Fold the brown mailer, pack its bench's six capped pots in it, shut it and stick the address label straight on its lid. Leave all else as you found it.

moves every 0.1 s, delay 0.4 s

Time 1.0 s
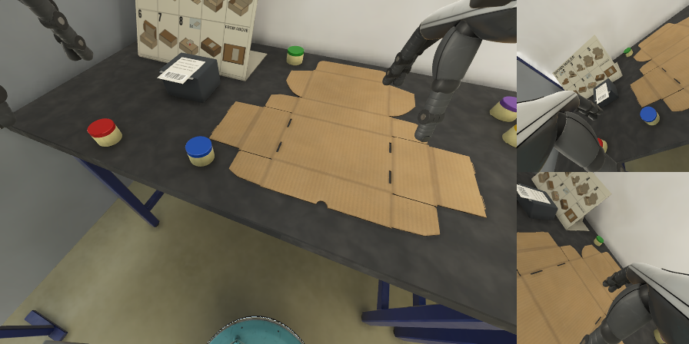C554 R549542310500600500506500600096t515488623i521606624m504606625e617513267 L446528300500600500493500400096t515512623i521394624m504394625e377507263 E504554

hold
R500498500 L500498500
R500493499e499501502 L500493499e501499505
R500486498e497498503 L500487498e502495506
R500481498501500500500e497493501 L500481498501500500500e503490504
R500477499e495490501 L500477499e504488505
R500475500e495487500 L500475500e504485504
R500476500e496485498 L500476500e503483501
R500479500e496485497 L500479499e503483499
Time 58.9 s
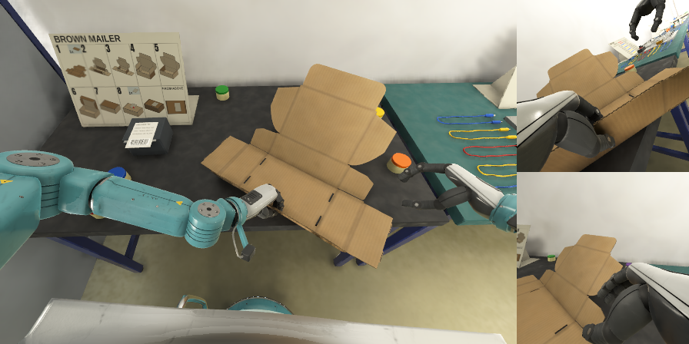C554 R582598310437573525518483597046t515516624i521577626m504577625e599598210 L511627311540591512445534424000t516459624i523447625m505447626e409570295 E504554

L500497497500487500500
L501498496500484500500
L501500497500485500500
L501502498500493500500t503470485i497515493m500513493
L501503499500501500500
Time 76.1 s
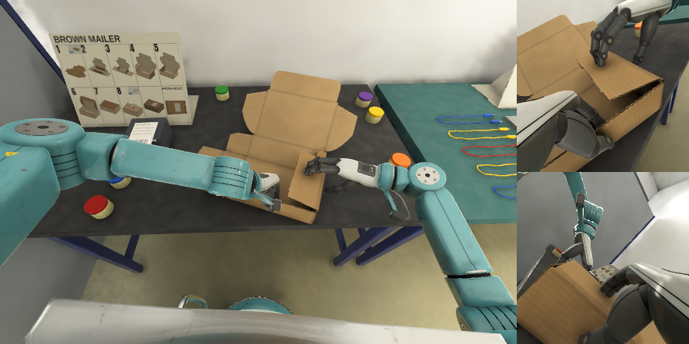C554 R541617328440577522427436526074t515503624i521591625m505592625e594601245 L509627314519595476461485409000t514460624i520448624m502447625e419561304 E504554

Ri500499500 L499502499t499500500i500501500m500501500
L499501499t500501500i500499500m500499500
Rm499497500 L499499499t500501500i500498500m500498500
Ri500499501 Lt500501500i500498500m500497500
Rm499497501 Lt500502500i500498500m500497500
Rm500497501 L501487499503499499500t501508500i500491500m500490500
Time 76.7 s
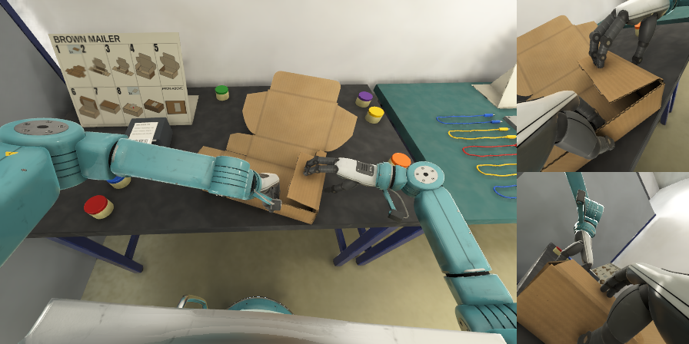C554 R541617328441578522427437526074t515503624i521591625m504592625e594601245 L509627314519595475461484409000t514462624i520447625m502447625e418561304 E504554

Rm500497501 L502464498510496497500t501513500i501482500m501486500e497488503
Ri501500500m500497500 L508451497513497497500t501514500i501485500m501487500e503483507
Rm500497500 L516452496512500499500i501492500m501492500e515481510
Rm500497500 L527464497507506503500e529480512
L536480499501511507500m501499500e539480512
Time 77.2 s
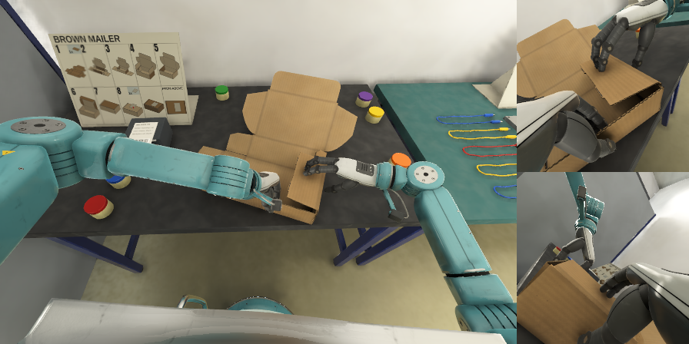C554 R541617328441578522427437526073t515503624i521591626m504591626e594601245 L509622313520596479462488408013t514467624i520439625m502438625e418560304 E504554

L538495499497514509500e542485509
Ri500500499 L534505499496513508500e538492505
R504493498497501500500 L524513499497509505500e527500501
R511479495494503499500i499500499m500496499 L511519500499504502500
R516472490490506499500i499500500 L502517500
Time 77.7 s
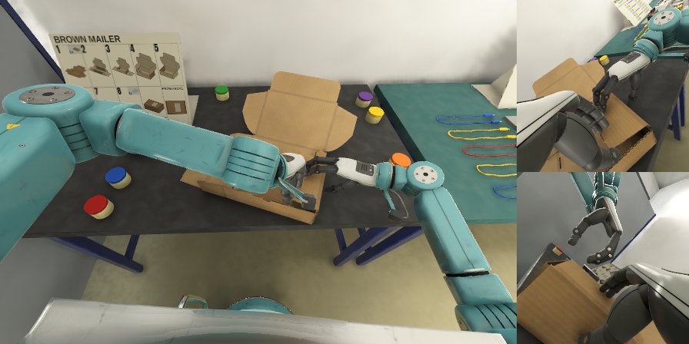C554 R541617329441578522427437526073t515503624i522591626m504591626e594601245 L522604312515598490454498411036t515478624i521428625m504428625e429551309 E504554

R517476484488510500500m501500500 L499510499500500500500m500499501
R517483482487512501500m500502500
R516488485487512503500m500503500 Lm500498502
R515492491487512506500m500502500 Lm500497502
R513496496488512508500
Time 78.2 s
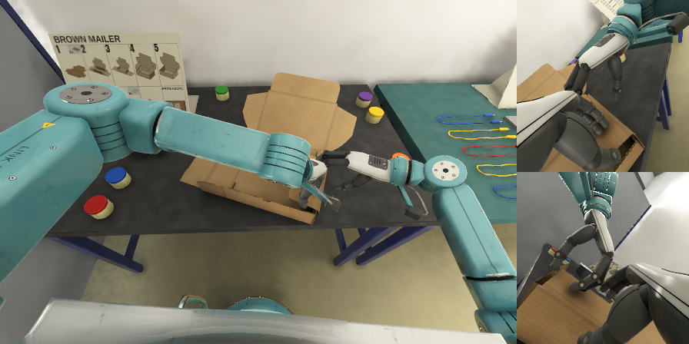C554 R546609325443580517429441538071t515503624i521591625m504588625e599599243 L530610312507599486445492417035t515479624i521428625m504429624e441551310 E504554

R512498499488512508500 Lm500497502
R512499501489512509500
R512499502489512509500 Lm500496502
R511500501489512509500e503498489
R511500501489512509500e503498488 Lm500496502
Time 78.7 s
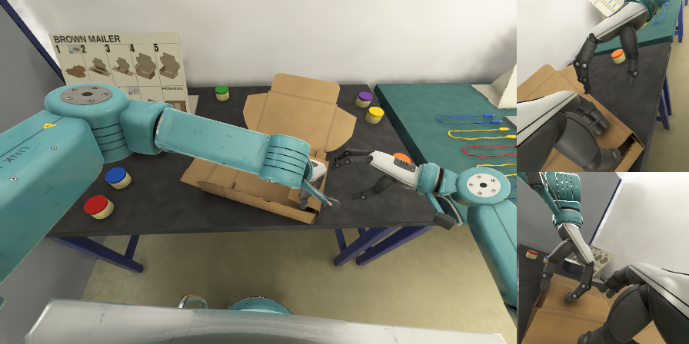C554 R553604320440579512443447563072t515503624i521590625m504591625e606596232 L530610312507599486445492417035t515479624i521428625m504429624e441551310 E504554

R511500501490512509500e502499488
R511500501490512509500
R511500501489512509500 Lm500495502
R511499501489512509500
R511499501489512509500
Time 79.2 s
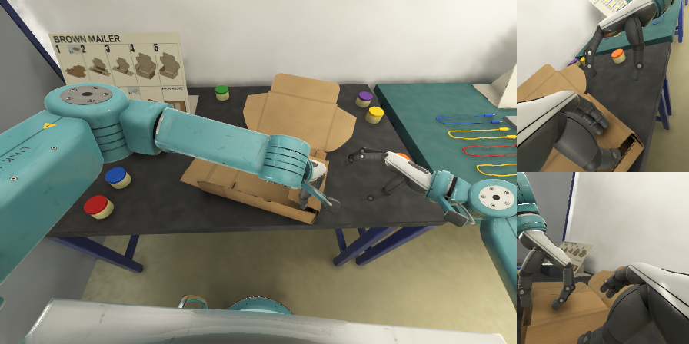C554 R559603320430571511468456584072t515503624i521590625m504591625e608595226 L530610312507599486445492417036t515479624i521428625m504429625e441551310 E504554

R511500502489512509500
R512501503489512509500 Lm500495502
R512502505489511510500
R513503509490510511500
R514505514490509512500 Lm500494502
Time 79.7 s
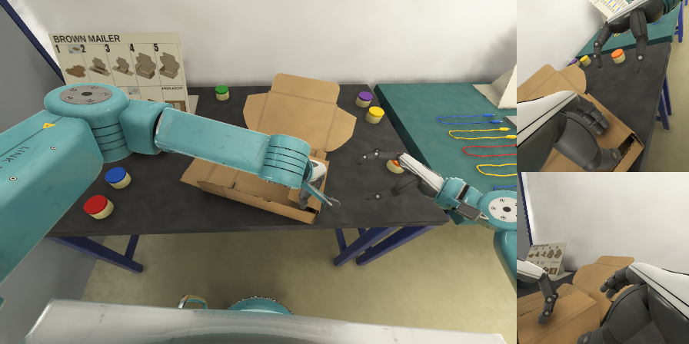C554 R565602321421559515498473596072t515503624i521590625m504591625e609594220 L530610312507599486445492417036t515479624i521428625m504428625e441551310 E504554

R515507519490507514500
R515509523490506515500
R515509524490506515500
R516509524490506514500
R516509524490506514500
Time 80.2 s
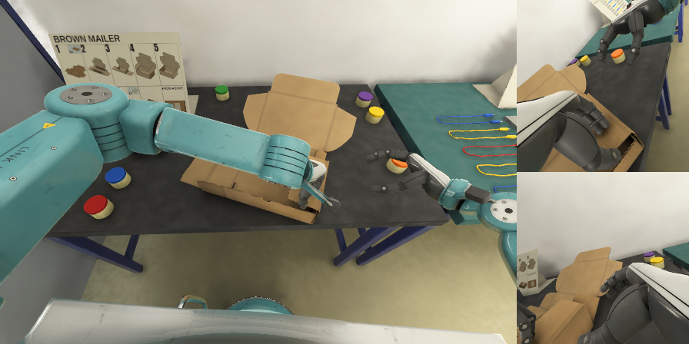C554 R572603326413546520519494598072t515503624i521590625m504591625e609593220 L530610312507599486445492417036t515479624i521428625m504428625e441551310 E504554

R516510524490506514500 Lm500494502
R515510523490506514500
R515509523491506515500
R515509524490506515500
R510513525489506513500
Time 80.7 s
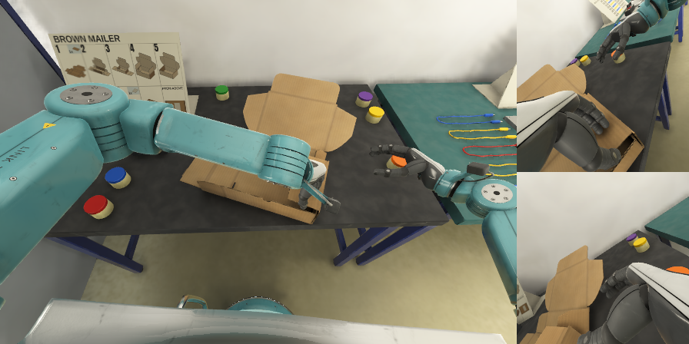C554 R580607339406524523527519594072t515503624i521590625m504591625e607595232 L530610312507599486445492417036t515479624i521428625m504428625e441551310 E504554

R502519527488505511500
R491521527489504509500 Lm500493502
R479519525491502505500
R471513520494501502500
R468506515
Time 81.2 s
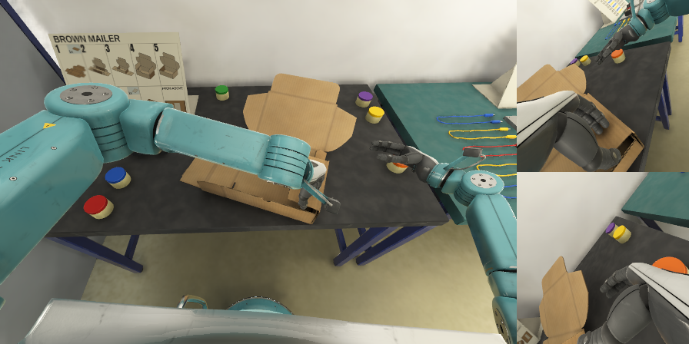C554 R586612352405503530528544585072t515503624i521590625m504591625e604595246 L530610312507599486445492417036t515479624i521428625m504428625e441551310 E504554

R469502512
R469501511
R472494505502500499500
R478483496507500497500
R485476487510500496500
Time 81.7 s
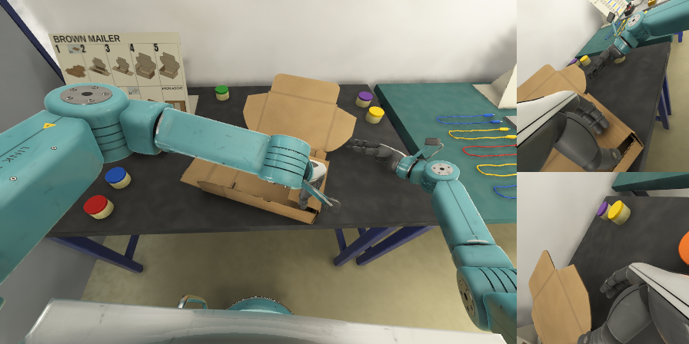C554 R573619363405500532526555579072t515503624i521590625m504591625e596595258 L530610312507599486445492417036t515479624i521428625m504427625e441551310 E504554

R490474481512500496500
R491476477512500496500
R491478475512500497500i501499501
R491481473512499497500i501499501
R491484472512499496500 Lm500496501
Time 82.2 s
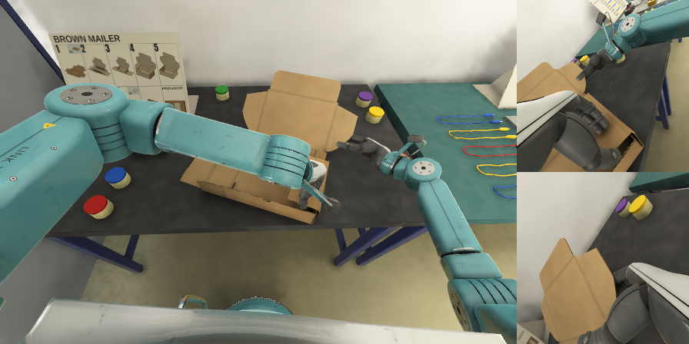C554 R562613362405501532529548583073t515503624i521592625m504591625e593599254 L530610311507599486445492417036t515479624i521428625m504427625e441551310 E504554

R490488470512500496500i500498500
R489493469512500497500
R488496468512499497500 Lm500497501
R488498468512499497500
R499499473509499498500
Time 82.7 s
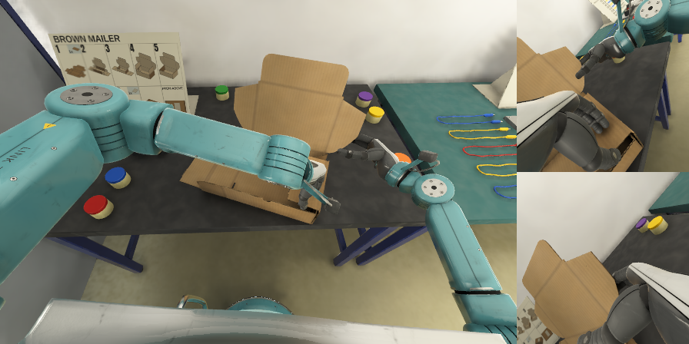C554 R556601347405501532532523592073t515503624i521591626m504591625e595602238 L530611311507599486445492417037t515479624i521428625m504426626e441551310 E504554

R518499482i500501500 Lm500498501
R532500489500499500500 Lm500498501
R536500492498500501500 Lm500499501
R536500493
R536500492 Lm500499500
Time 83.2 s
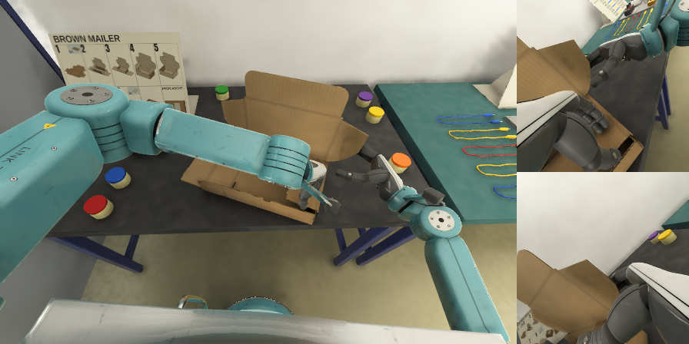C554 R553599331405500532532504595073t515503624i521590626m504592625e589606222 L530611311507599486445492417037t515479624i521428625m504426626e441551310 E504554

R527500492500498497500
R512499491502494490500
R500499490503492486500 Lm500500501
R496499490504491484500
R496499490504491484500
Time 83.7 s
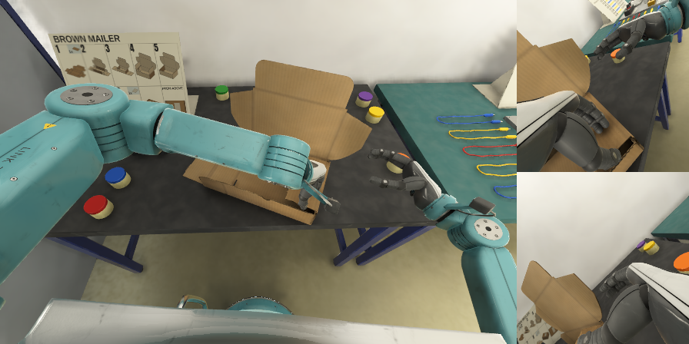C554 R572599326405501532532506595073t515503624i521591626m504591625e594603218 L530611311507599486445492417037t515479624i521428625m504426626e441551310 E504554

R496499490505491484500 Lm500501500
R496499489505492484500
R495499489504492484500 Lm499501500
R496500492503493488500
R498500496e508494500 Lm499501499
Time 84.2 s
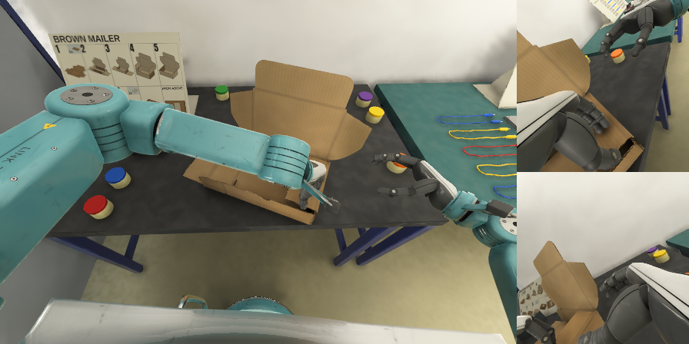C554 R572600320405525519517493598073t515503624i521591626m504591625e601598217 L530611311507599486445492417037t515479624i521428625m504426626e441551310 E504554

Re504496500
R500500500500500500500
hold
Lm500500501
R499500498501498496500
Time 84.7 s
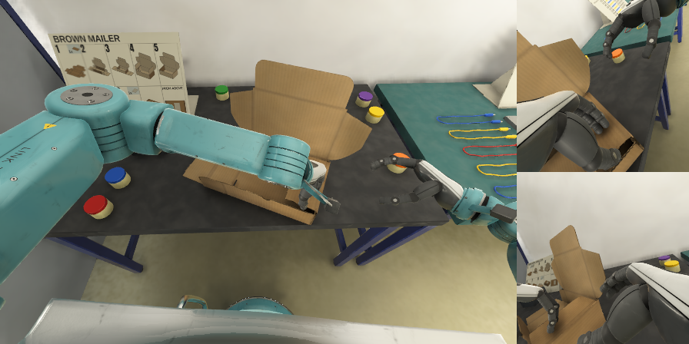C554 R571600316410542511505485599073t515503624i521591626m504591625e607594216 L530611311507599485445492417036t515479624i521428625m504427625e441551309 E504554

R497499494503495490500 Lm501500501
R494499492505492486500
R493500493507491486500
R492501496509490487500
R490502500511489489500
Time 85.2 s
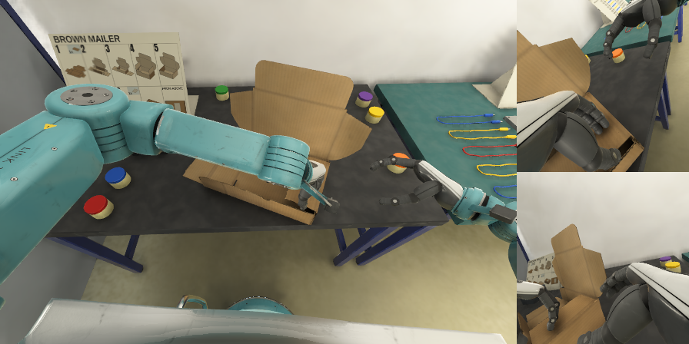C554 R571601315412546509502483599073t515503624i521591626m504591625e608594216 L530611312507599486445492417036t515479624i521428625m504428625e441551309 E504554

R489503503512489492500
R489504505512489493500
R489504505513489493500
R489503505513489493500
R489503506513489493500 Lm499499500
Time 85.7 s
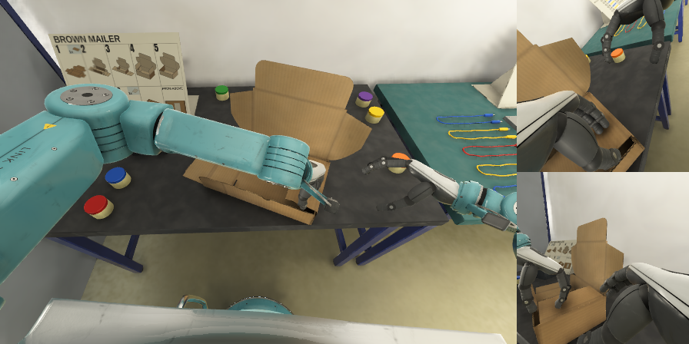C554 R567602313424565504479469593073t515503624i521591626m504591625e611591219 L530611312507599486445492417036t515479624i521428625m505428625e441551310 E504554

R488504506513489493500
R488504505514489493500
R489504505513489493500
R488504505513489493500 Lm500499501
R488504506513489493500
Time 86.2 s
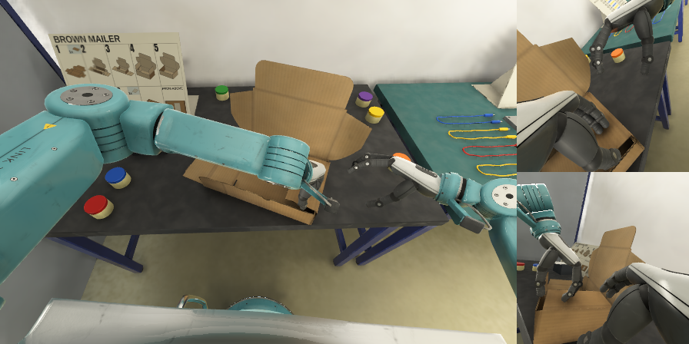C554 R561604316432573506456453577073t515503624i521591626m504591625e608594226 L530611312507599486445492417036t515479624i521428625m504428625e441551310 E504554

R486506509514490494500
R481509513514490495500
R476513519514489497500
R472516524514489498500
R475519521511492499500
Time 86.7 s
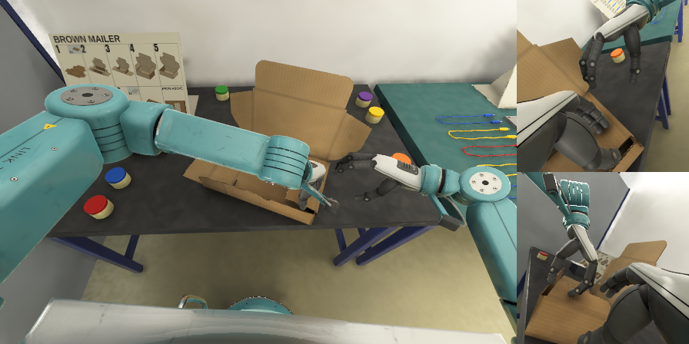C554 R555607319440579512436444552073t515503624i521591626m504591625e605596234 L530611312507599486445492417036t515479624i521428625m504427625e441551310 E504554

R486522512506496499500
R495518504
R499508501
R500502500500500500500
hold
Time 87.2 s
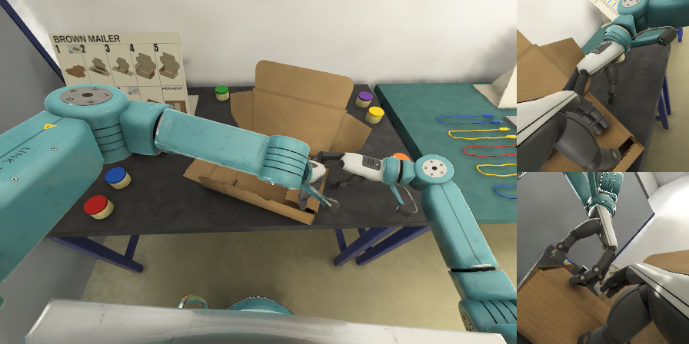C554 R543614329441578519427438527073t515503624i521591626m504591625e596600246 L530611311507599485445492417036t515479624i521428625m504428625e441551309 E504554

hold
R499502500499503497500t500505500i500496500m500495500
R498505501498506494500 L500499500500501500500
R498507501497505492500t500505500i500496500m500495500 L501490501503503500500
R499508502497502492500t500505500i500502500m500501500 L503482502507506499500
R501506503496501491500t500505500 L505488503511504498500m500501499
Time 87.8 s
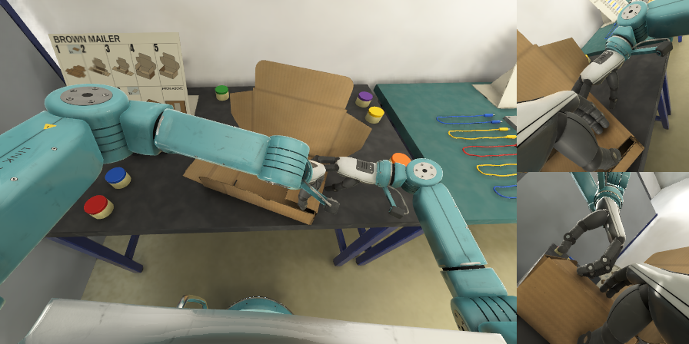C554 R542618330441578520426437525073t515503624i521591626m504591625e593601247 L530611312507599486445492417036t515479624i521428625m504427625e441551310 E504554

R501506503496500490500t499504500 L508500503514501498500
R501505503496500490500t499504500 L510506502515500498500
R501505503495500490500t500504500 L509507502514500498500
R501504503495500489500 L505504501509500498500
R501503503496500489500t500503500 Le503499500
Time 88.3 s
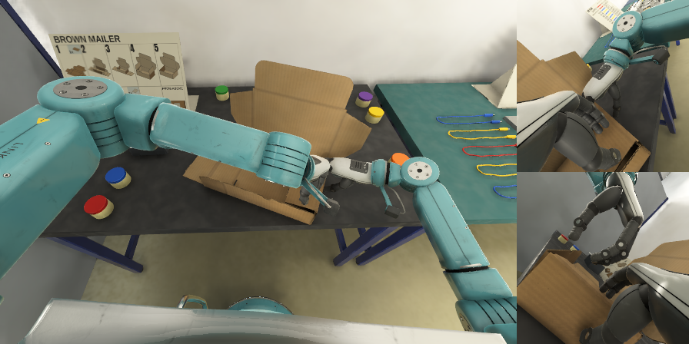C554 R541621331453586519420449533065t516510624i521590626m505590625e595600247 L531606313508600495440500420037t515479624i521428625m504427626e441549310 E504554

R502502502496500489500t500503500
R502502502495500489500
R501502502495500489500t500502500
R500502502495501489500t500502500 L500501501
R500502501495500489500t500502500
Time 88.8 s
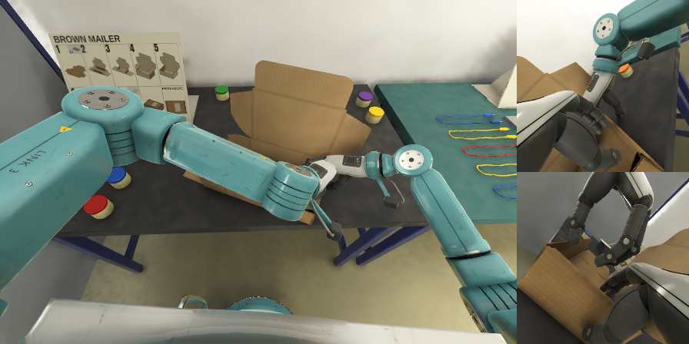C554 R543623332470595512412467535060t515515624i521591625m505591625e598597253 L535608314511598514441517422036t515479624i521428625m504428625e445552309 E504554

R500502500496500489500t500502500
R500502500496500490500t500502500
R500502500496500491500
R500502500496500491500t500502500
R501502500496500491500
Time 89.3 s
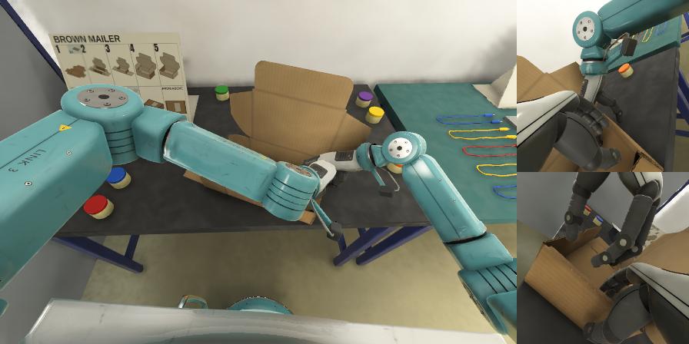C554 R544624332489599504408489537057t515518624i521591625m505590625e598593260 L535609314511598514441517422036t515479624i521428625m504428625e445551309 E504554

R501503499497500493500t500502500
R502503499498500495500
R502503499498500496500t499502500
R502502500499500497500
R503502501t500502500
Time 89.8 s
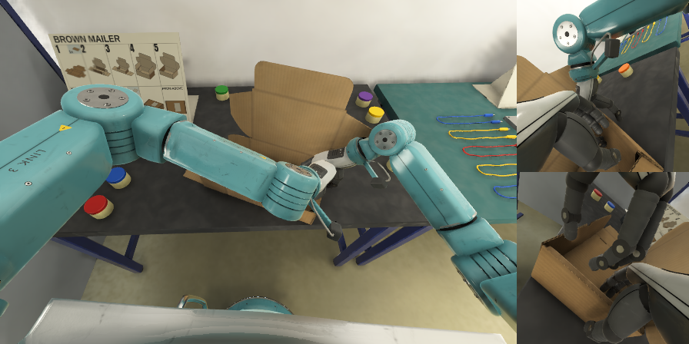C554 R544625332507600497408507538055t516521624i521591625m504590625e596591265 L535609314511598514441517421036t515479624i521428625m504428625e445551309 E504554

R503502501t500504499i500496500m500497500
R502502501
Rt500503499i500495500
Rt500504499m500497500
Rt500505499i500496500
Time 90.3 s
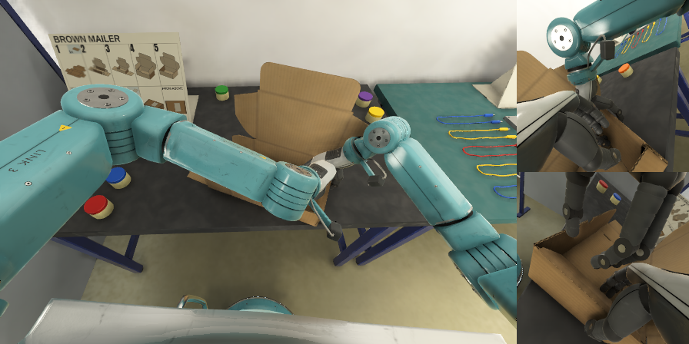C554 R546626332513599495408514537053t515523624i521591625m504590625e596590267 L535609314511598514441517422036t515479624i521428625m504428625e445551309 E504554

Rt500506499i500496500m500497500
Rt501507499i499495500m500497500
Rt501508499m500496500
Rt501509498i500494500m500496500
Rt501510498i500493500m500495500
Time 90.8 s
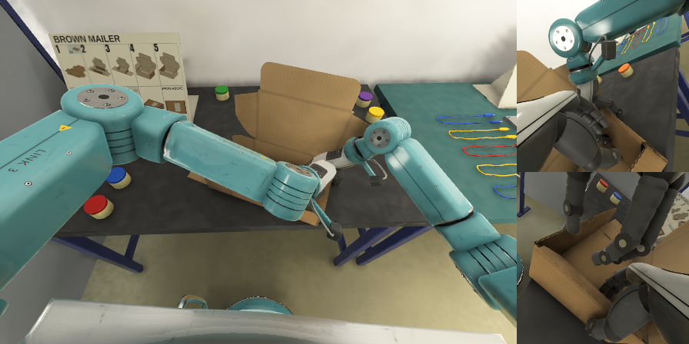C554 R546626332513599495408514537048t515525624i521588625m505588625e596590267 L535609314511598514441517421036t515479624i521428625m504428625e445551309 E504554

Rt500511497i500493500m500495499
Rt500511497i500492499m500494499
Rt500510497i500492499m500494499
Rt501510497i500491499m500494499
Rt501510498i500491500m500495500
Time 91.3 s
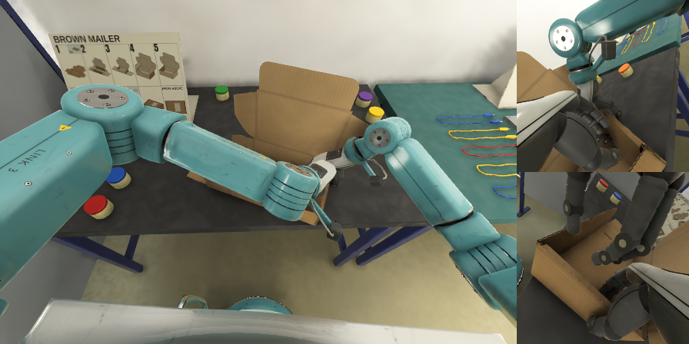C554 R546626332513599495408514537040t516529623i521584625m505584625e596590267 L535609314511598514441517421036t515479624i521428625m504428625e445551309 E504554

Rt501510498i500491499m500495499
Rt500510497i500491498m500495499
Rt501512496i500489498m500494499
Rt501514495m500494499
Rt501515495i499489498m500494499
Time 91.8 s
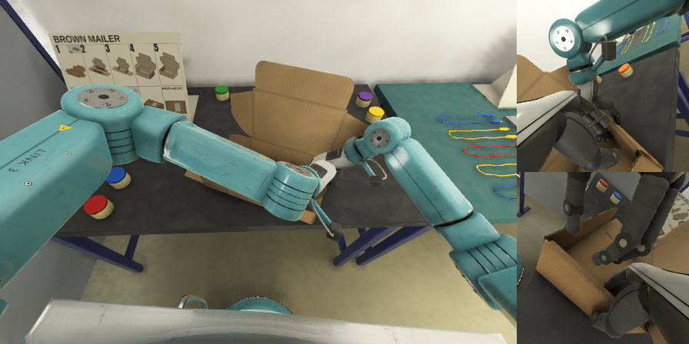C554 R546626332513599495408514537024t516538621i521576625m505577624e596590267 L535609314511598514441517421036t515479624i521428625m504428625e445551309 E504554

Rt501516494i499488498m500494499
Rt501517494i499487498m500493499
Rt502518493i500486497m500492498
Rt502519492i500485497m500491498
Rt502521491i500484496
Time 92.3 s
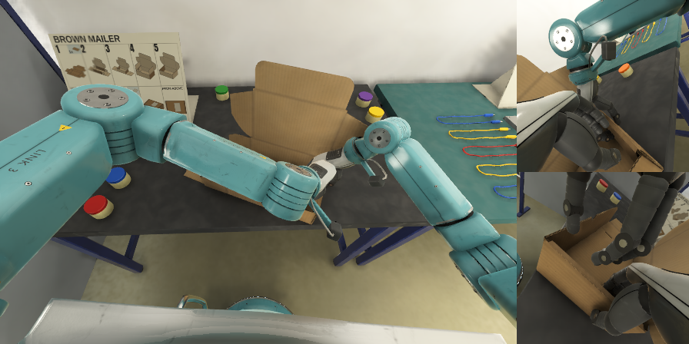C554 R546626332513599495408514537021t516539622i521575625m505575624e596590267 L535609314511598514441517422036t515479624i521428625m504428625e445551309 E504554

hold
Rt502523490i499483496m500491497
hold
Rt502522489i499483495m500490497
Rt503521490i500482495m500490497
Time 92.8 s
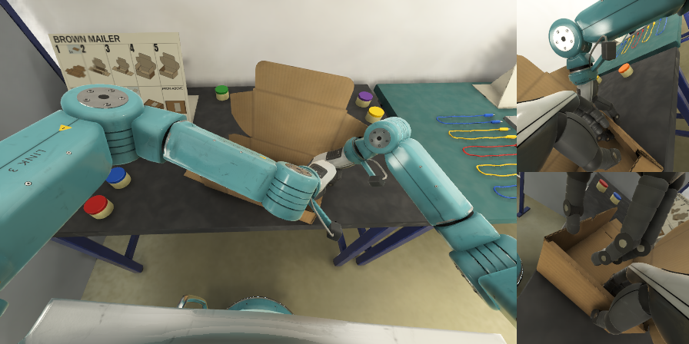C554 R546626332513599495408514537019t515539623i521573625m504574625e596590267 L535609314511598514441517422036t515479624i521428625m504428625e445551309 E504554

Ri500482495
Rt503517492i500484495m500493499
Rt502519490i499483494
Rt503521489i499482494m500492498
Rt503522488i499481493m500491497
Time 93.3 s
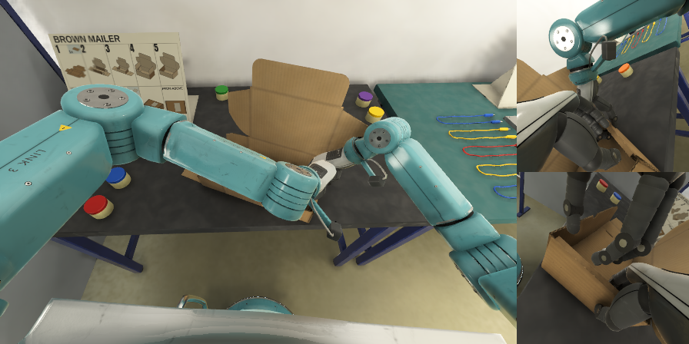C554 R546626332513599495408514537005t515548620i521567624m504568623e596590267 L535609314511598514441517421036t515479624i521428625m504428625e445551309 E504554

Rt503523488
hold
hold
Rt503524487i499480493m501490496
hold
hold
R500499500
R500498500
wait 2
Rt503523488m500489496
hold
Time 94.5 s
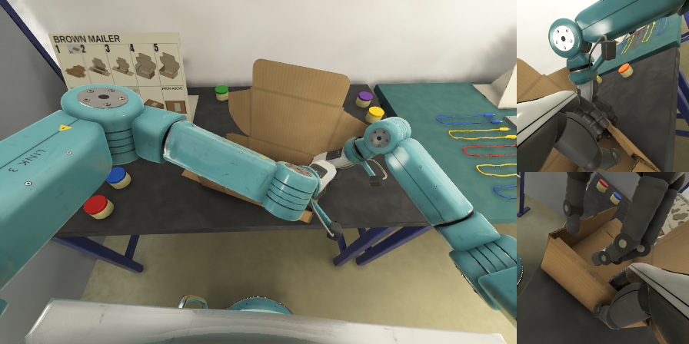C554 R546626332513599495408514537004t515548621i520566624m505567624e596590267 L535609314511598514441517421036t515479624i521428625m504428625e445551309 E504554

R500501500
R500502500
hold
Rt503524487i501479492m500488495
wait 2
L496507503
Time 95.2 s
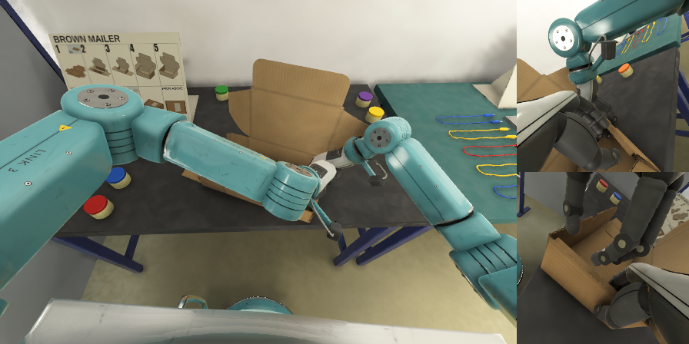C554 R546626332513599495408514537004t515547622i520566624m504567624e596590267 L535609314511598514441517421036t515479624i521428625m504428625e445551309 E504554

L492514505
L493515504
L497512501
L500510500
L500511499i500499501
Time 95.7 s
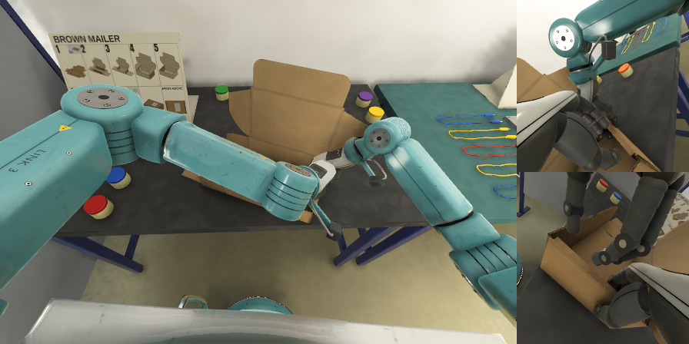C554 R546626332513599495408514537004t516547622i522566624m504566624e596590267 L534610315511598514441517421036t515479624i521428625m504428625e444552309 E504554

L499512499
hold
L499511499
Li501497502
Rt502518491i498485495m500491496
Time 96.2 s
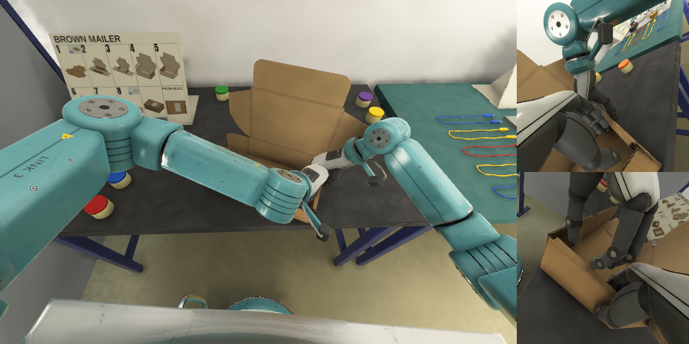C554 R546627332513599495408514538004t516547622i522566624m504566624e596590267 L533614316512598515441519422035t515479624i521429624m504428625e443555309 E504554

Rt501506498i499495499m500497499 Li501496502
Rt500499500i501500500m500501500
Rt500499500i501501500m500501500 Li501495501
Rt500499500i501502500m500502500
Rt500499500i500502500m500502500 Li501495501
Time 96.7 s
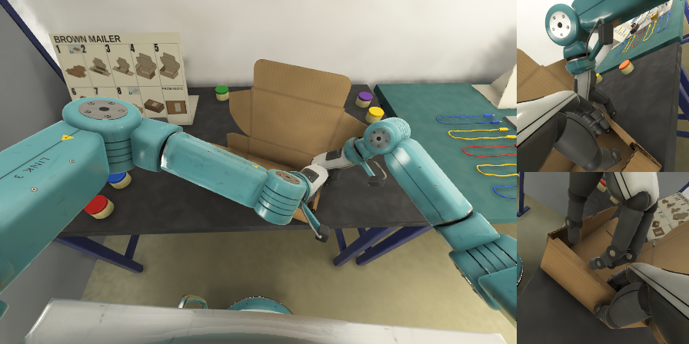C554 R546627332513599495408514538004t515547622i522566624m504566624e596590267 L533614316513598515441520422035t515479624i521429625m504428625e442556309 E504554

Rt500492500i500506500m500506500
Rt500478501i499509501m500508501
Ri499507501m500506501 Li501495501
Rt500486501i499502500m500502501
Ri499498500m500498500
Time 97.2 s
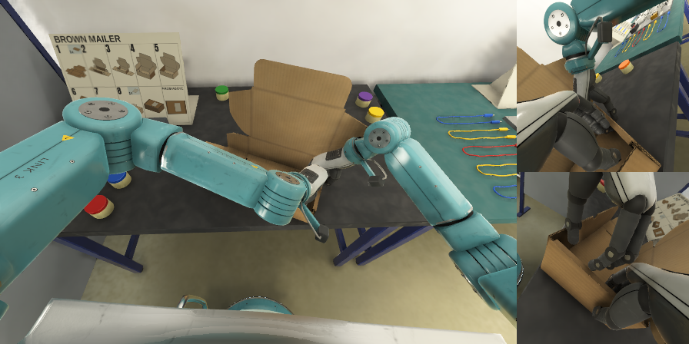C554 R546626332513599495408514537010t515544622i523569625m504569624e596590267 L533615316513598515441520422036t515479624i521429625m504428625e442556309 E504554

Rt500498501i499497500m500497500 L500510500
R501497501i500497500m500497500 Li500495501
R500482501502500505500i500498500 L500511500
R499466501504501510500
R500461499504503512500
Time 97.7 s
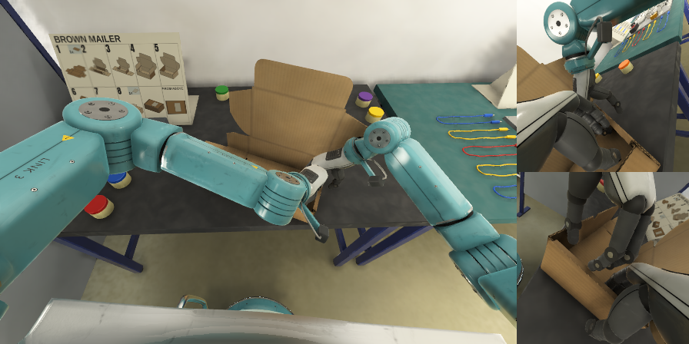C554 R546626332513599495408514537038t515523624i522576625m504576625e596590267 L533615316513598515441520422036t515479624i522428625m504428625e442556309 E504554

R501464495502506512500 L499508500i501494502
R502474490500510511500 L498492500e501488503
R503484486499514510500t500499500 L496475500497499502500e497479505
R503489483498516509500 L487470499494495498500i500501499e485482504
R502490481497516508500 L476477495491492495500i499504499
